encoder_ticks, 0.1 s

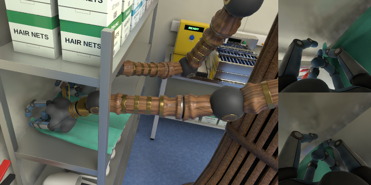R joints -61 -33 75 113 -3 -59 -136, 581 -679 975, 60 -54 -59, -44 39 -81, 0, tips 0 -45 179, 9 0 177, 0 -26 113, -10 0 179. L joints -61 49 34 40 -16 -27 79, 746 -507 977, 59 -59 -54, -71 -71 0, 0, tips 0 5 176, 44 0 179, 9 -10 183, 26 0 114. Torso joints 503. Camera 857 203 1571, -54 -65 -54, -81 57 12
1360,1678,2904,3328,2013,1380,497,0,0,-45,179,9,0,177,0,-26,113,-10,0,179,1354,2602,2432,2507,1871,1736,2948,0,0,5,176,44,0,179,9,-10,183,26,0,114,503

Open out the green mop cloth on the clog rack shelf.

1360,1678,2904,3328,2013,1380,497,0,0,-45,179,4,0,174,0,-26,114,-5,0,176,1352,2600,2432,2513,1872,1732,2947,0,0,2,175,44,0,179,7,-4,180,25,0,114,503
